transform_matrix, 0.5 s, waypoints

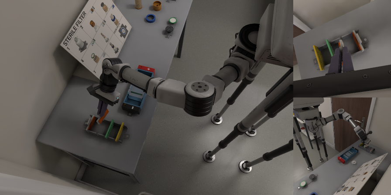R 760 366 921, 13 63 -77, 98 -20 0, 5. Base. Camera 424 632 1778, 18 -41 -89, -95 -32 -4
matrix: 0.158 0.979 0.130 0.760 0.751 -0.205 0.628 0.366 0.641 -0.002 -0.768 0.921; gripper: 0.005
base: 0.000 0.000 0.000

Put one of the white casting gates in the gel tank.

matrix: 0.565 0.679 0.469 0.720 0.527 -0.734 0.427 0.243 0.634 0.006 -0.773 0.930; gripper: 0.000
